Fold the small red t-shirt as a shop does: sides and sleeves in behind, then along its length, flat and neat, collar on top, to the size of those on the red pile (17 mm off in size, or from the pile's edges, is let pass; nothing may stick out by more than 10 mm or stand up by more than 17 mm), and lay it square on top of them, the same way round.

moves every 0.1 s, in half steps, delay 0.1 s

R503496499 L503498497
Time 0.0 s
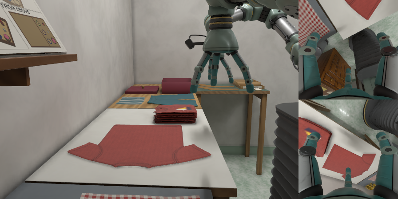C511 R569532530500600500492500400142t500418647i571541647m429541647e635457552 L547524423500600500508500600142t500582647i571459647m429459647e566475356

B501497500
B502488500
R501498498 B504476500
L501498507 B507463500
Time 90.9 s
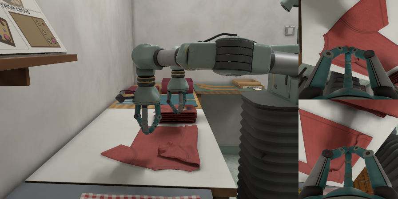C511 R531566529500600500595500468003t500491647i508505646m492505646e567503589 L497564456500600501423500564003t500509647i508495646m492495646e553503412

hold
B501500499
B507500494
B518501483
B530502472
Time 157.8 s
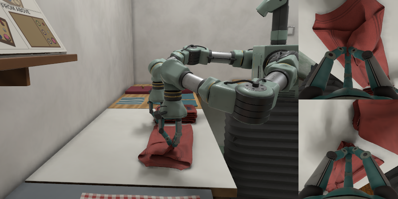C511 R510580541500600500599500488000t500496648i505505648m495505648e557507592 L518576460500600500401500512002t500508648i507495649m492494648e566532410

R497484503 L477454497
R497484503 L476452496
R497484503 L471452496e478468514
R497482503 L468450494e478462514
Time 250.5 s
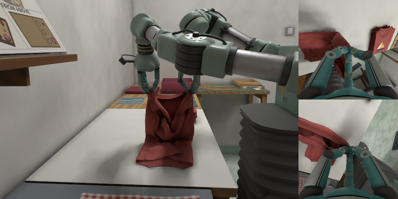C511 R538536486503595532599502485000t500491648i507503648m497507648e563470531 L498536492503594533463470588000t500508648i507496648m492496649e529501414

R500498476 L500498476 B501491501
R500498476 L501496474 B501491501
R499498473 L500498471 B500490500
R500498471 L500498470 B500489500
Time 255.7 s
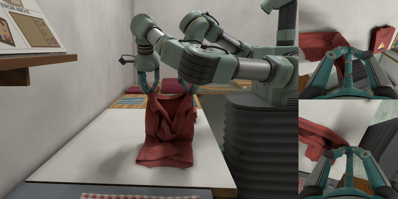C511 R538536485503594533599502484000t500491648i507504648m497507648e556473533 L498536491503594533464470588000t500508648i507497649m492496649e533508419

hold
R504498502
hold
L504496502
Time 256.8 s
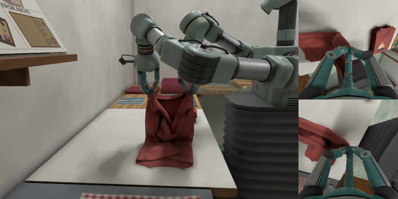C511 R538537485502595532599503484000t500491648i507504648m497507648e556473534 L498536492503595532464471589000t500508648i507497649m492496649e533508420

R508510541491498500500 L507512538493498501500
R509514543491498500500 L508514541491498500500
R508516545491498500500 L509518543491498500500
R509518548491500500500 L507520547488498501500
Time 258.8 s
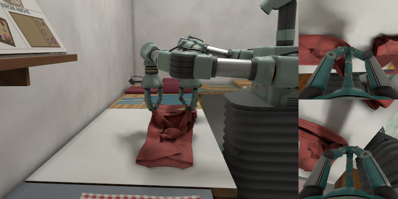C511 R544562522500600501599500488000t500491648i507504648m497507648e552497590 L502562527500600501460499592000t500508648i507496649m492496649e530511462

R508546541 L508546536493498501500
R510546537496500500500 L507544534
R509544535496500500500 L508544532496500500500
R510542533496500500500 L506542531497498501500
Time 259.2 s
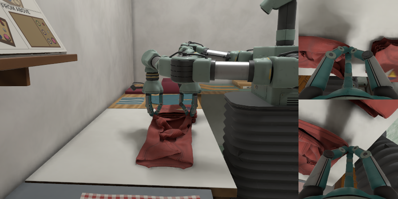C511 R545571530500600497599500488000t500491648i507504648m497507648e555504600 L503571534500600497460503591000t500508648i507496649m492496649e532516472

R506540531 L507540527497498501500
R507538529 L506538525
R505534524 L506534520499498502500
R506532520 L505532518
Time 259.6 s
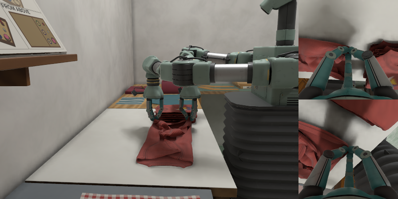C511 R546578535500600495599500488000t500491648i507504648m497507648e558509606 L504578539500600495459504591000t500508648i507496649m492496649e533520477

R505528518502500501500 L506528516502498501500
R504524515 L505522513
R504516511 L505516509503498499500
R502508505502500501500
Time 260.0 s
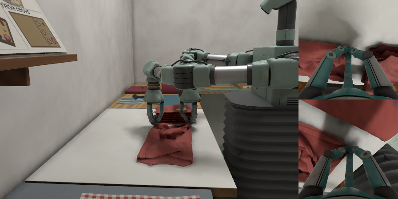C511 R546582537500600496599500488000t500491648i507504648m497507648e559511607 L504582541499600496458504591000t500508648i507496649m492496649e534522479

hold
L503498499
hold
hold
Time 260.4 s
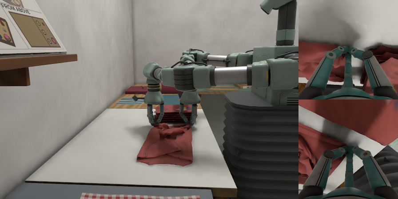C511 R546583538499600496599500488000t500491648i507504648m497507648e559512608 L504583542500600496457503590000t500508648i507496649m492496649e535523480

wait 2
Rt500524485i472484477m525481477 Lt500478485i471516476m529516476
Rt500510492i487493488m510490489 Lt500491492i486508488m514508487
Rt500494497i505503496m491501497 Lt500507498i504497497m496498496
Rt500488499i511507499m485505499 Lt500513500i511493499m490494498
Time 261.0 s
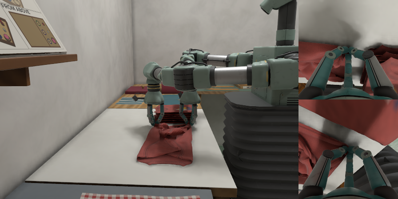C511 R546583538499600496599500488002t500490646i507504646m496507646e559512608 L504583542500600496457503590002t500509646i507496646m491496647e535523480

Rt500487500i513508500m483505500 Lt500515501i513492500m489493499
Rt500491501m489504501 Lt500509501m491494501
Rt500498501i504502501m496501501 Lt500502500i504498500m497498500
Rt500501500
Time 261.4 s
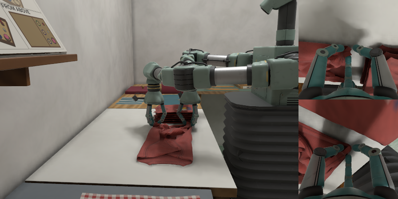C511 R546583538499600496599500488028t500478646i519511646m481511646e559512608 L504583542500600496457503590028t500522647i519489646m481489646e535523480

Rt500503499i496498499m504498499 Lm501500500
Rt500508497i490494496m510494496
Rt500508497i490494495m510494495
Rt500504499i495497498m505497498
R504494500m500500501 L501492498
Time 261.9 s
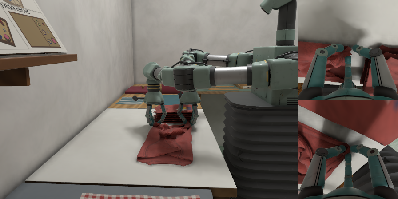C511 R546583538499600496599500488010t500486644i510506643m490506643e559512608 L504583542500600496457503590027t500521647i519489646m482489646e535523480

R506486501t500498501i503501502m497501502 L498484499
R508476501t500498501i503502502m497501502 L497476503
R508468501t500498501m497501501 L495468502
R506462501500502500500i502501501 L495462502
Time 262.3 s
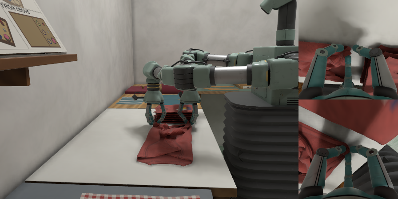C511 R547582538499600496599500488013t500484645i512507644m488507645e560511608 L504582542500600496458503590027t500521647i519489646m482489646e535522481

R505456498501504498500t500499501i502501501m498501501 L496456498502500501500
R501452494503508499500t500499501 L496454494
R499452487503510499500t500496501i505503501m496503501 L499452488504500502500
R497452481504512500500 L497452481
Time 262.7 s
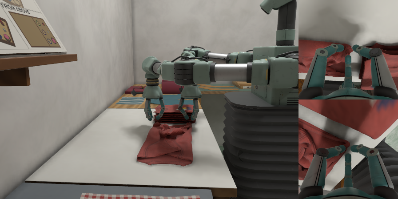C511 R547576539500600497599500486017t500483646i514508646m486508646e560507608 L503576543500600497457503590026t500521647i519489646m482489646e535518481

R495452478504512500500i503502501 L498452475504500500500
R492456474503512499500 L498454471
R491458472503512499500 L499458467504500500500
R489464471503510499500 L499462467e490490469
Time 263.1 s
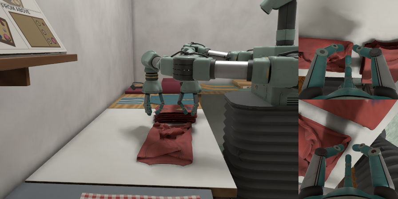C511 R546569536500600499598500480025t500479647i518511647m482510646e559503605 L502569540500600498458501591026t500521647i519489646m482489646e533514477

R491470472503508499500 L500468470
R491478476502506501500 L501476474
hold
hold
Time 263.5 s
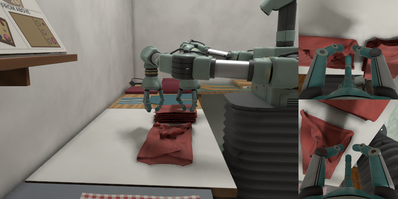C511 R544565532500600500597500476026t500479647i518511647m482511646e557500601 L502565536500600500457500590026t500521647i519489646m482489646e532513472

R502494496
hold
hold
hold
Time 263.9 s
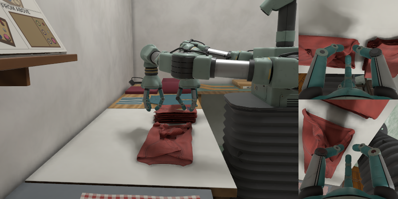C511 R544564531500600500597500475026t500479647i518511647m482511646e556499600 L502564535500600500457500590026t500521647i519489646m482489646e532512471

R499506497t500495500i504502500m495502500
R495514496
R494524493i504502500m496502500
R492530492
R491536491
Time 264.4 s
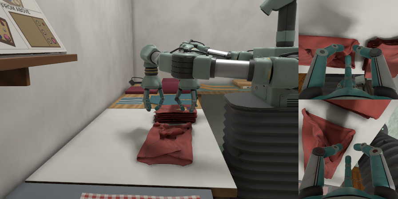C511 R543565531500600500597500475034t500475647i521512647m478512646e556501599 L502564535500600500457500590026t500521647i519489646m482489646e532512471

R491540491
R492544492
R494548493
R495548496
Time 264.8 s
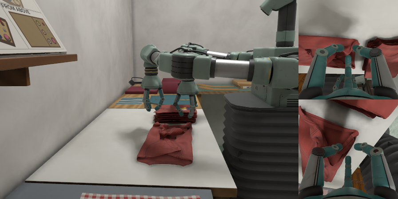C511 R542572530500600500597500475035t500474647i522513647m478513646e554506598 L502564535500600500457500590026t500521647i519489646m482489646e532512471

R497546497
R499544497
R502540496
R503534497
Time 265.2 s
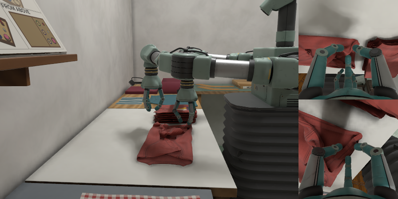C511 R541580530500600500597500475035t500474647i522513647m478513646e553511598 L502564535500600500457500590026t500521647i519489646m482489646e532512471

R503528499
R503518499
hold
hold
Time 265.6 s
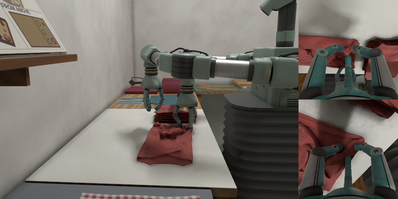C511 R541585530500600500597500475035t500474647i522513647m478513646e553514597 L502564535500600500457500590026t500521647i519489646m482489646e532512471

hold
hold
R503498499503502499500t500505500i495497500m504498500
R503500497
Rt500505500m504498500
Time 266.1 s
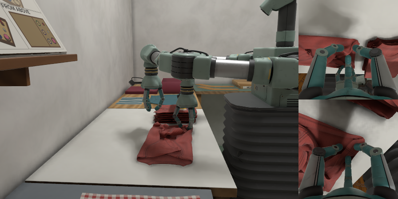C511 R541585530500600500597500474029t500478647i520511647m480512647e553514597 L502564535500600500457500590026t500521647i519489646m482489646e532512471

R505500498t500505500i495497500m504498500
Rt500505500i495497500m504498500
R507498499t500505500i495497500m504498500
Rt500505500i495497500m505497500
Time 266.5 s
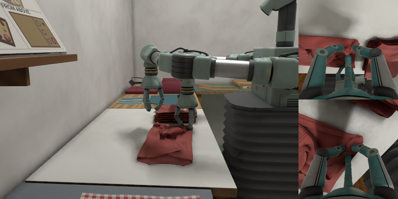C511 R542585529500600501597500474019t500484647i514508647m483510647e553514597 L502564535500600500457500590026t500521647i519489646m482489646e532512471

R505498498t500505500i495497500m505497500
R505498498t500505500i495497500m505497500
Rt500505500i494497499m505497500
Rt500505500i494497499m505497500
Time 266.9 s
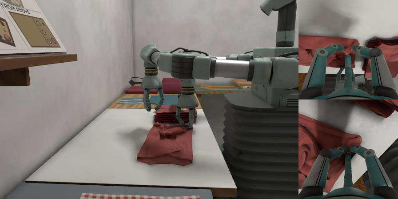C511 R542585529500600501597500474008t500489647i510505647m488507647e553514597 L502564535500600500457500590026t500521647i519489646m482489646e532512471

Rt500505500i494497499m506497499
Rt500506500i494497499m506497499
Rt500507499i497499499m507497499
Rt500503498m507496498
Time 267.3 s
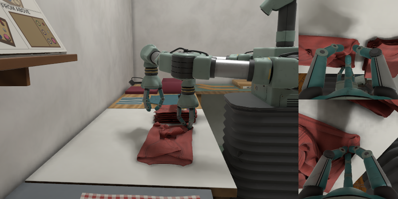C511 R542585529500600501597500474003t500492648i508505649m490505648e553514597 L502564535500600500457500590026t500521647i519489646m482489646e532512471

Rt500508496i491494495m509495495
Rt500517491i479488487m519489487
Rt500525485i471483477m528484478
Rt500526483i468481474m530482475
Ri469481474
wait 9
R504494500500502500500 L507496499502494501500t500505500i504498500m496498500
R506488501500504500500 L510498498502486501500
R508482501500506500500 L514498498502476501500
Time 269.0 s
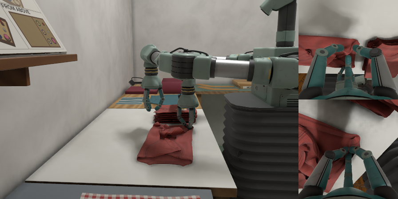C511 R542585529500600501596500474000t500494648i507505648m492505648e553513597 L502564535500600500456500590030t500523647i520489646m480489646e531512471

R510476502499508502500 L519500497500470500500
R510474502499510502500 L521502498500466500500
R512474503499510502500 L523506497501462498500
R514476502500512500500 L525508498501458498500
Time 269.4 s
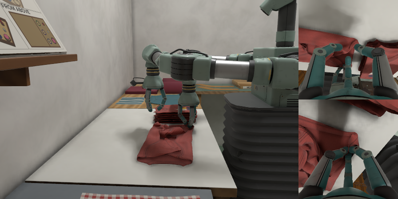C511 R543582530500600500595500470000t500494648i507505648m492505648e553512598 L504564535499600500445500584035t500526647i523487646m478487646e531513470

R516478503500512500500 L528512497501454498500
R518480504500514500500 L529514498500452500500
R518482504500514500500 L529516498500450500500
R518484504500514500500 L529518498500450500500
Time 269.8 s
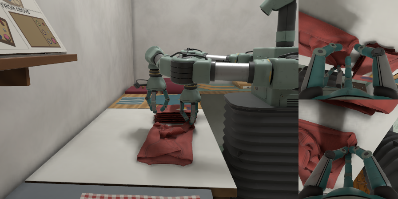C511 R545579531500600500593500464000t500494648i507505648m492505648e554511599 L508566535500600500427500569036t500526647i523487646m478487646e531516468

R518486504500512500500 L529522498500450500500
R518488504500512500500 L529526498500452500500
R518490504500512500500 L527530499500456500500
R516492503500512500500 L525532498500460500500
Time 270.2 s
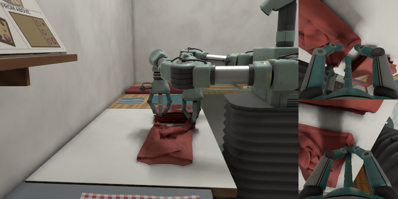C511 R548577532500600500590500457000t500494648i507505648m492505648e555510601 L512570535500600500411500545036t500526647i523487646m478487646e530522467

R514494502500510500500 L522532499500464500500
R513494501500510500500 L521530498500468500500
R511496500 L519526497500472500500
R509496500 L512518497
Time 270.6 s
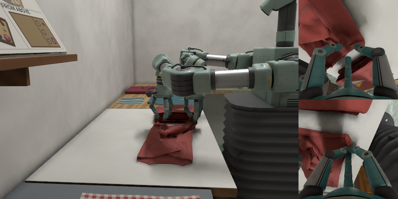C511 R550576532500600500588500453000t500494648i507505648m492505648e555510601 L515575535500600500404500529036t500526647i523487646m478487646e531526467

R507498499500502500500
hold
R503498499
hold
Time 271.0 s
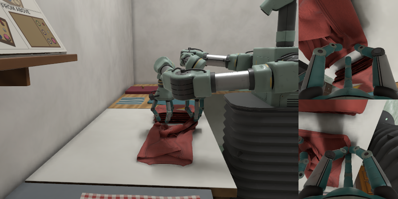C511 R551576532500600500587500451000t500494648i507505648m492505648e556511602 L516577535500600500402500521036t500526647i523487646m478487646e531528466

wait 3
L503498499
hold
hold
L501506498
L501514498500498500500
L502526496
L502532496e502512495
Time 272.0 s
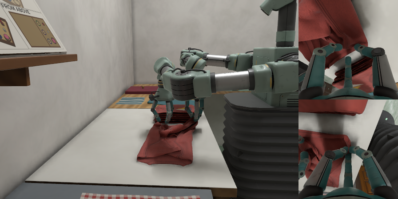C511 R551576533500600500587500451000t500494648i507505648m492505648e556511602 L516578535500600500402500521036t500526647i523487646m478487646e531529467

L503532497e502510495
L503528497e502506496
L503520497e502508496
Le501506498
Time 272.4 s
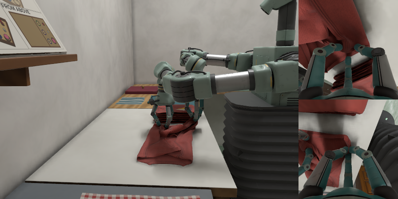C511 R551576533500600500587500451000t500494648i507505648m492505648e556510602 L517584535500600500402500520036t500526647i523487646m478487646e531531466

hold
hold
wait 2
L502496496t500496500i497502500m503502500
L502494496503500499500t500495500i496502500m504502500
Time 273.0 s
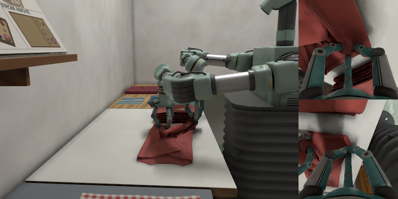C511 R551576532500600500587500451000t500494648i507505648m492505648e556510602 L517585534500600500402500520036t500526647i523487646m478487646e531531466

Lt500495500i496502500
L502496496t500495500i496502500m504502500
Lt500495500i496502500m504502500
Lt500495500i496502500m504502500
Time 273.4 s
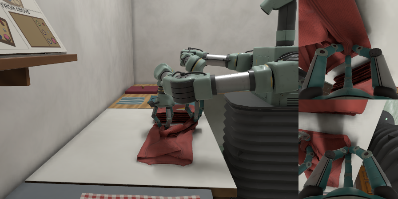C511 R551576532500600500587500451000t500494648i507505648m492505648e556510602 L516584534500600501402500520026t500520647i519490646m482489646e531531465

Lt500495500i496502500m504502500
Lt500495500i496502500m504502500
Lt500495500i496502500m504502500
Lt500495500i496502500m504503500
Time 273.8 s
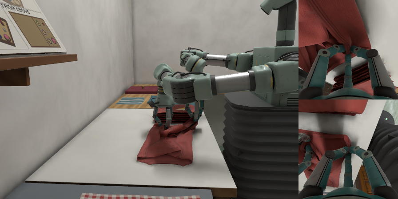C511 R551576533500600500587500451000t500494648i507505648m492505648e556510602 L516585534500600501402500520014t500513647i514492647m487492647e531531465

Lt500495500i495503500m504503500
Lt500495500i495503500m504503500
Lt500494500i495503500m505503500
Lt500494500i494504499m505503500
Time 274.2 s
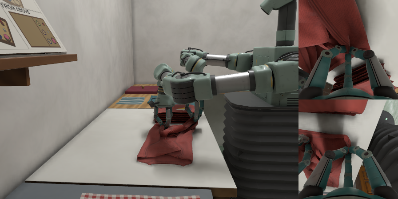C511 R551576533500600500587500451000t500494648i507505648m492505648e556510602 L516585534500600501402500520006t500509647i511494648m490494647e531531465

Lt500492499i493505499m506504499
Lt500497498i492505498m507505498
Lt500491495i491506494m509506495
Lt500481490i480513486m520512487
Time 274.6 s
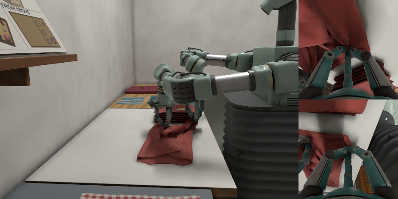C511 R551576532500600500587500451000t500494648i507505648m492505648e556510602 L516585534500600501402500520003t500508649i509494650m491494649e531531465

Lt500473484i471517477m529517477
Lt500471482i468520474m531519474
hold
hold
hold
hold
Li468520473
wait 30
R503496499 L500490500500498500500
R504494500498498499500 L497482501500496500500
R506492501496498498500 L494472504500492500500
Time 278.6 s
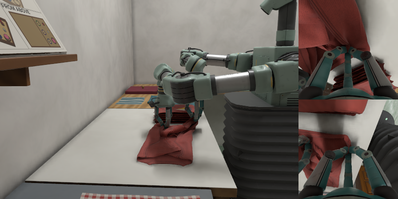C511 R551576533500600500587500451000t500494648i507505648m492505648e556510602 L516584534500600501402500520002t500507649i508493649m492494648e531531465

R505490502496496498500 L494466504497490501500
R505490502495496498500 L491464505497488501500
R505488502495494498500 L490462507497488501500
R507488503495494498500 L486462507500486500500
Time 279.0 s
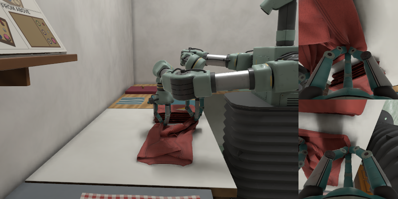C511 R552575533501600497588498452000t500494648i507505648m492505648e557511604 L515580535500600500401500515002t500507649i508493649m492494648e531527467

R508488501495494498500 L486462507500484500500
R509490504495494498500 L483466508501482503500
R509490504493494497500 L482470507501482503500
R509492504494492495500 L479474508500482504500
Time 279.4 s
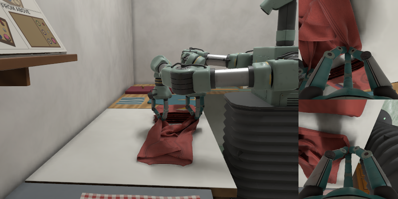C511 R552574534502600495589496455000t500494648i507505648m492505648e558510606 L513575536500600500400500508002t500506649i508493649m492494648e531524469

R510492502492492494500 L477476507501482507500
R508494501491492496500 L476478509501480507500
R510494502491494496500 L474482508503480508500
R510496502493494497500 L474484508503480508500
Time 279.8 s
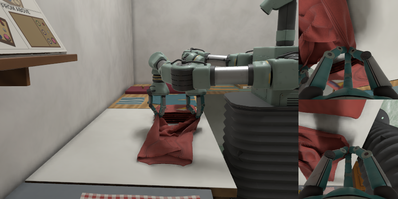C511 R554573534505599491591491459000t500494648i507505648m492505648e560511609 L509572538497600500400497498002t500506649i508494649m492494648e531521471

R510496502493494497500 L473486507502482510500
R510496502493494497500 L472490505500482509500
R511496500491494496500 L472492505500482509500e505486518
R511496500491494496500 L472496505503482508500
